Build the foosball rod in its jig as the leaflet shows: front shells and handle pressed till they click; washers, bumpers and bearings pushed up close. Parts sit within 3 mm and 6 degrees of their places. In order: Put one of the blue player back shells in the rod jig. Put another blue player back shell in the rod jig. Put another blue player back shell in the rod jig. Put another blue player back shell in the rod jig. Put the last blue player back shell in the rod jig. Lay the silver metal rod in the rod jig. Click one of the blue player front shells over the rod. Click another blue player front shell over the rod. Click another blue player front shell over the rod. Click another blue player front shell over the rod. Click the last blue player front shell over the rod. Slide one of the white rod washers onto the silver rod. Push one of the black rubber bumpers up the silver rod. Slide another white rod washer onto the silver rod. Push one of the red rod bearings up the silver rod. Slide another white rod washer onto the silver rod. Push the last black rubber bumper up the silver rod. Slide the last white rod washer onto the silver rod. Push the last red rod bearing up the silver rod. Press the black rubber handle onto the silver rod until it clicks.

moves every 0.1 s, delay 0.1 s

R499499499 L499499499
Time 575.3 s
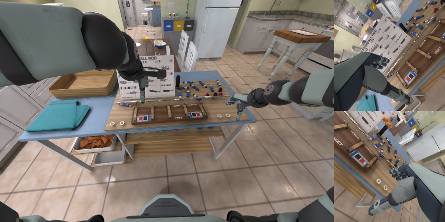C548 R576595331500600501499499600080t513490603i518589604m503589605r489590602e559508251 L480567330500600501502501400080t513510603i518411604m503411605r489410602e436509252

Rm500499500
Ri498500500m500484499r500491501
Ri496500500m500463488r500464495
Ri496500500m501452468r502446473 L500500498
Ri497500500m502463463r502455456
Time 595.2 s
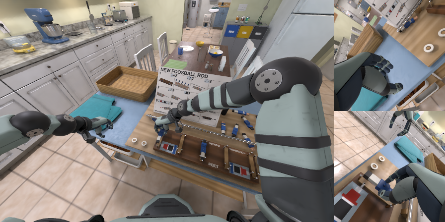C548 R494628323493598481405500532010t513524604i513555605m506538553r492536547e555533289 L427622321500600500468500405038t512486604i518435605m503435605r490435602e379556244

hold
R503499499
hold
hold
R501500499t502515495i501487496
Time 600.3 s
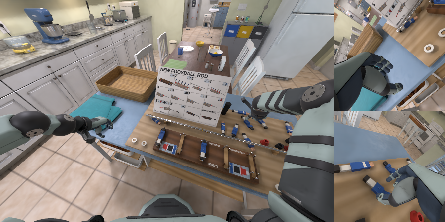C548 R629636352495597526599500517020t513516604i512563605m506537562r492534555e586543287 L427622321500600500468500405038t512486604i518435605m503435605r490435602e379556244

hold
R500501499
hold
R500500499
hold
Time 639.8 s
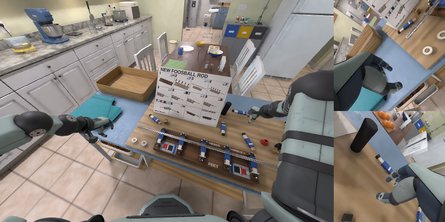C548 R624630351499600498534502594020t512517605i513563606m505537562r492534555e578541290 L428622321501600500467500405021t512484604i512437605m505463563r491466555e379556245

R514512548
R511511533
R507509517
R504507506
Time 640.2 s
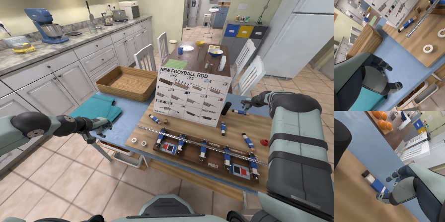C548 R628636374500600499535501594020t512517605i513563606m505537562r492534555e586562295 L427622321500600500467500405021t512484604i512437605m505463563r491466555e378557244

hold
R500501498501500500500
R500499499
R500499499
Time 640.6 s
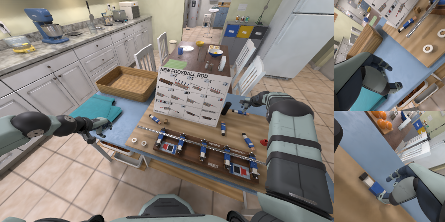C548 R629637375500600500535500594020t512517605i513563606m505537562r492534555e587564295 L427622321500600500468500405021t512484604i512437605m505463563r491466555e379557245

hold
R500500498
R500502498
R500506498
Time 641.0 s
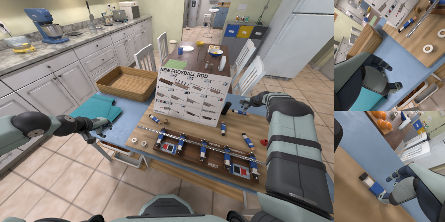C548 R629637375500600500535500594020t512517605i513563606m505537562r492534555e587564295 L427622321500600500468500405021t512484604i512437605m505463563r491466555e379557245

R500511499
R500513498t500504500i500496500
R500510498t500508500i500493500
R500506498t500507500i500490500
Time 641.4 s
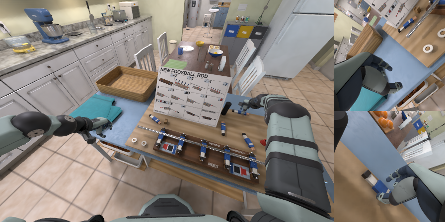C548 R629642375500600500535500594018t513518605i513561606m505537562r492534555e587567296 L427622321500600500468500405021t512484604i512437605m505463563r491466555e379557244

R500503499t500506500i500494500
Rt500501499
R500501498t501509497i501492497m500500499r500500499
Rt501515495i502485495m500500497r500500497
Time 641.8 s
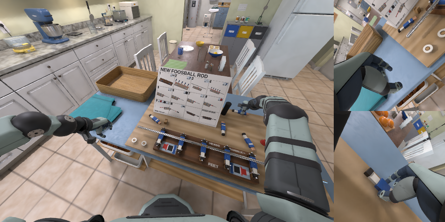C548 R629643375500600500535500594011t512522605i513556606m505536562r492534555e588568296 L427622321500600500468500405021t512484604i512437605m505463563r491466555e379557245

Rt502520494i503481493
Rm500500497
R499499499t503523492i504477491m500500497r500500498
R499496499t503529488i505471487r500500498
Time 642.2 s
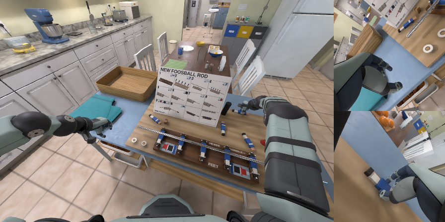C548 R629644375500600500535500594009t513524604i513555605m505537559r492534552e588568296 L427622321500600500468500405021t512484604i512437605m505463563r491466555e379557245

R498491497500498500500t503529487i505471486m500500497r500500498
R495485491500494500500t503530487i505471486r500500498
R488482483500489500500m500500498r500500498
R478482472500481500500m500500498r500501498
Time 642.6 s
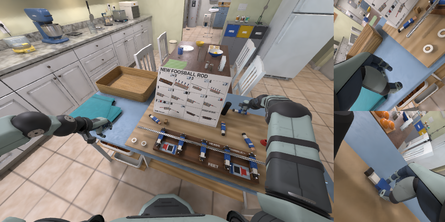C548 R628641373500600500531500595008t513524604i513554605m505537556r492534550e587564295 L427622321500600500468500405021t512484604i512437605m505463563r491466555e379557244

R467484463500474500500m500500498r500501498
R457487458500470500500
R450490457499469500500e481472495
R445491458499469501500t505529487m500501499r500501499e477477497
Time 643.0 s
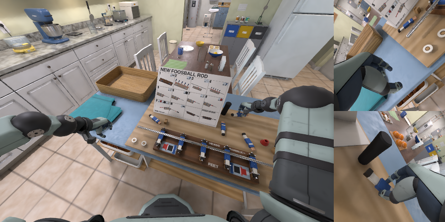C548 R616634359501600501498499600008t512524604i514554605m505537554r492535548e582548292 L427622321500600500468500405021t512484604i512437605m505463563r491466555e379557245

R443492461499471501500e476480497
R441493463499473501500
R439493464499474501500
R438493466499475501500
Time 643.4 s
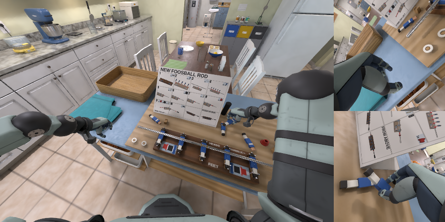C548 R589631341500600500453500588009t513525604i513554605m505538553r492536547e568536290 L427622321500600500468500405021t512484604i512437605m505463563r491466555e379557245

R437493468499476500500
R437494470500477500500
R436494472500478501500
R437495473499480501500
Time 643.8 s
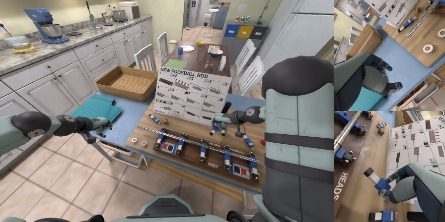C548 R562628329501600501426500568009t513525604i513554605m505538553r492536547e553530287 L427622321500600500468500405021t512484604i512437605m505463563r491466555e379557245

R436495473499481501500e468487485
R437495475499482500500t504528488i505472487e483482479
R441496478500483500500e494482479
R450499481500486501500e494490487
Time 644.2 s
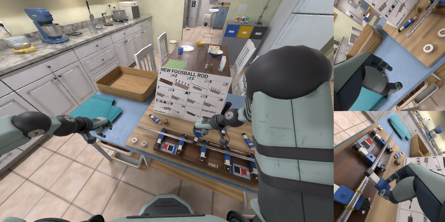C548 R538627319501600500412501548009t513525604i513554605m505538553r492536547e544525281 L427622321500600500468500405021t512484604i512437605m505463563r491466555e379556245

R463502486500490501500e494496495
R478504492500494500500e499500500
R489504496500497500500t502527489i505473488e503501502
Re503502502
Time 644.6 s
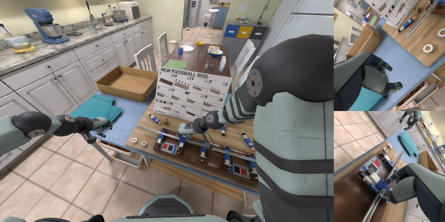C548 R521628314501600500406501533009t514524604i513554605m505538553r492536547e543522277 L427623321500600500468500405021t512484604i512437605m505463563r491466555e379556245

hold
hold
hold
R501500499
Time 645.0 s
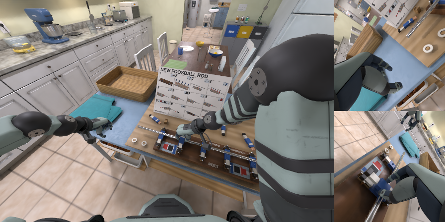C548 R520628314501600500405501532009t513524604i513555605m505538553r492536547e543522278 L427622321500600500468500405021t512484604i512437605m505463563r491466555e379556245

hold
R501501500501501502500
R502503501502502503500
R502505500 L501499499
R502506499
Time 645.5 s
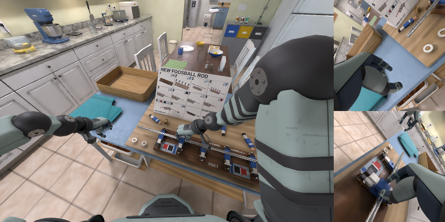C548 R521629314498600501406498534009t513524604i513555605m505538553r492536547e544523279 L427622321500600500468500405021t512484604i512437605m505463563r491466555e379557245

R501507499
R500507499
R500506499
R501505499
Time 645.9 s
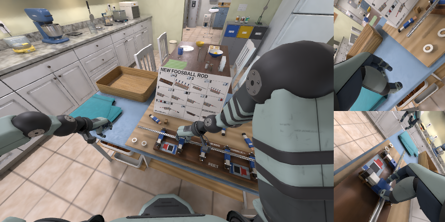C548 R521632314498600502406498534009t513524604i513554605m505538553r492536547e544525281 L427622321500600500468500405021t512484604i512437605m505463563r491466555e379557245

R501506499
R501507499500500500500
R501507499t503528488i504472487
hold
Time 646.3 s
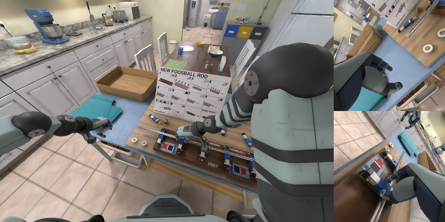C548 R520633315498600502406497534009t513524604i513554605m505538553r492536547e544526282 L427622321500600500468500405021t512484604i512437605m505463563r491466555e379557246

R501502499t504529487i505471486
R501496499
R501495499
hold
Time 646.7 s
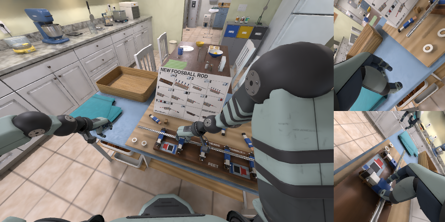C548 R521632314498600502406498534009t513524604i513554605m505538553r492536547e544525281 L427622321500600500468500405021t512484604i512437605m505463563r491466555e379556245

hold
hold
R501500499t503526490i505474489
R501503499t501513496i502488496
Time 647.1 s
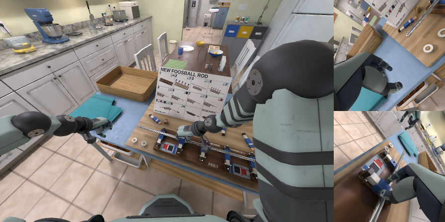C548 R521631314498600502406498534009t513524604i513554605m505538553r492536547e544525281 L427622321500600500468500405021t512484604i512437605m505463563r491466555e379557245

Rt500499500i500501500
R501500499
R501499499t500499500
R501498499i500500499
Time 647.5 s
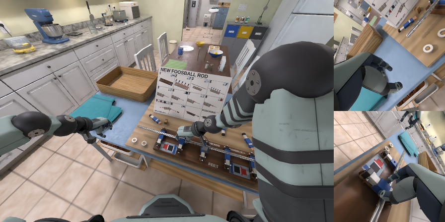C548 R521632314498600502406497534012t512522604i512557605m505538553r492536547e545525281 L427622321500600500468500405021t512484604i512437605m505463563r491466555e379557245

R501495499t500499500i500501500
R502492499500502500500t500494500i500505500m500500501r500499501
R506489501500507501500t500492500i500508500m500499505r500499504
R512488504499514501500t500494500i500505500m500498506
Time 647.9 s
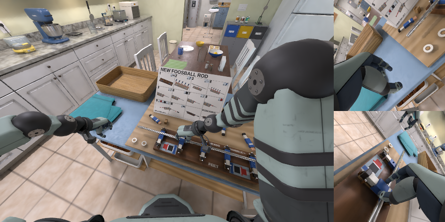C548 R521630314498600502407497536016t512519605i512559605m505538553r492535547e545523278 L427622321500600500468500405021t512484604i512437605m505463563r491466555e379556245

R520492507498524501500t500498500i500502500m500499506r500499505
R526497509497533501500m500500505r500499505
R530501510497539502500e494497495
R532503511497541502500
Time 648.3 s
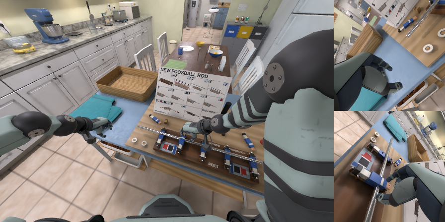C548 R529627318496600500428497569021t512516605i512563605m505536560r492534554e545520275 L427622321500600500468500405021t512484604i512437605m505463563r491466555e379557245

R533504512498542502500m500500501r500500501e489500497
R533504512499543502500m500500501e492499496
R533504511499543503500e495499497
R533503511499542503500e496500499
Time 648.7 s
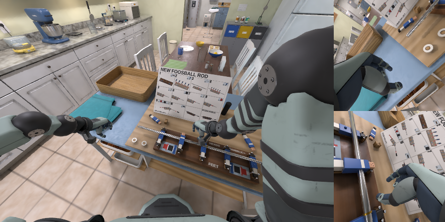C548 R543629323492600500482498598021t512516605i512563605m505536562r492534555e542519274 L427622321500600500468500405021t512484604i512437605m505463563r491466555e379556245

R533503511500543503500e499501502
R532503511501543503500e500504505
R532504511502543503500e496508509
R532504511502543503500e498510512
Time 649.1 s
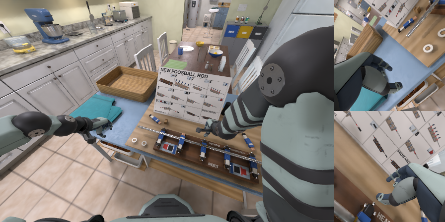C548 R557631328488599507543499590021t512516605i512563605m505536562r492534555e542521275 L427622321500600500468500405021t512484604i512437605m505463563r491466555e379557245

R532504511502542503500e496512514
R532504511502543502500e493515516
R532504511503543501500
R531504511504543501500
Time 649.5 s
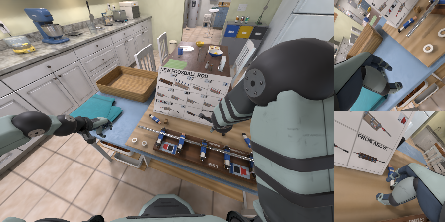C548 R569632333490598515584500555021t512516605i512563605m505536562r492534555e541525280 L427622321500600500468500405021t512484604i512437605m505463563r491466555e379557245

R531505511504542501500
R530506510503541501500
R526508508503535500500
R520510506503526499500
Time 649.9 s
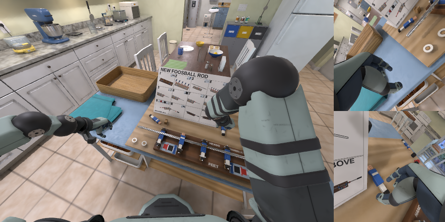C548 R582634338501597523600500496021t512516605i512563605m505536562r492534555e543533288 L427623321500600500468500405021t512484604i512437605m505463563r491466555e379557245

R512510503502516499500
R505508501501507500500
R502504500
hold
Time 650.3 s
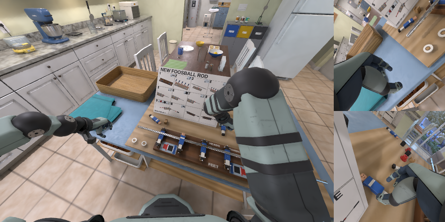C548 R587638340508597525595500469021t512516605i512563605m505536562r492534555e545540293 L427622321500600500468500405021t512484604i512437605m505463563r491466555e379557245

R501500499500500500500
hold
R501500499
R501505499
R502511499t500502500i500498500
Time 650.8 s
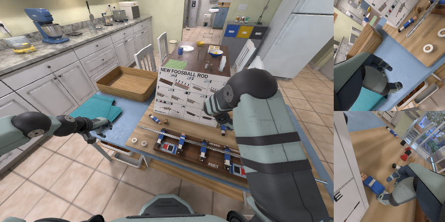C548 R587639340508597525595500469021t512516605i512563605m505536562r492534555e545540293 L427622321500600500468500405021t512484604i512437605m505463563r491466555e379557245

R502513499t500506500i500495500
R502512499t500509500i500491500
R501508499t500511500i500489500
Rt500503499i500497499
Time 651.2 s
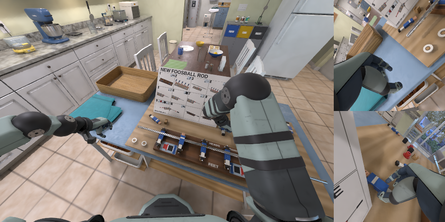C548 R588644340508597525595500469012t512522605i512557605m505536562r492534555e546543295 L427622321500600500468500405021t512484604i512437605m505463563r491466555e379557245

R500501499t501508498i501492498m500500499r500500499
Rt502515495i503485495m500500497r500500497
R501501499t502518494i503482494
Ri503483494m500500497
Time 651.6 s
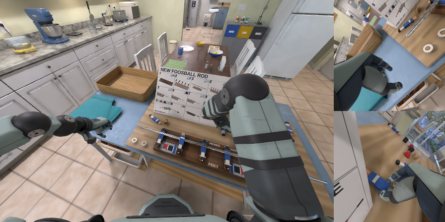C548 R588644340508597525595500469009t513524604i513555605m505536560r492534553e546544296 L427622321500600500468500405021t512484604i512437605m505463563r491466555e379557245

R501499499t502521493i503479492m500500497r500500498
R501496499t503527489i505473488r500500498
R500492498t503528488i505472487m500500497r500500498
R496484492t503529487i505472487r500500498
R489479483m500500497r500500498
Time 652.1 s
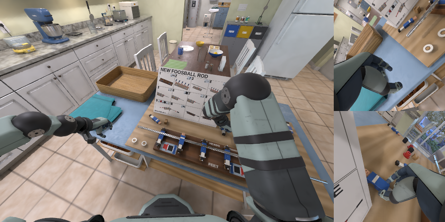C548 R587642339508597525595500469008t513525604i513555605m505536556r492534550e545541294 L427622321500600500468500405021t512484604i512437605m505463563r491466555e379557244

R479475471r500501498
R470475460i504471486r500501498
R462477452499501500500m500501499
R456479449e487473469
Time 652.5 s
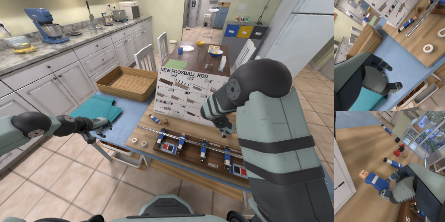C548 R579633329508596525595500469008t512525604i514555605m505536554r492535548e541531286 L427622321500600500468500405021t512484604i512437605m505463563r491466555e379557245

R452483451t505528487m500501499r500501499e496478474
R450487456e495484479
R454495466500501500500e494494491
R461501476e492502500
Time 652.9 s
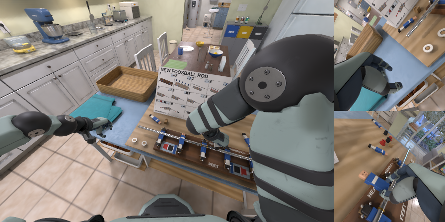C548 R556626307508597525595500469008t511525604i514555605m505538553r492536547e536521274 L427622321500600500468500405021t512484604i512437605m505463563r491466555e379556245

R474506487
R486507494t506528488
R495505497
R499502498500500501500
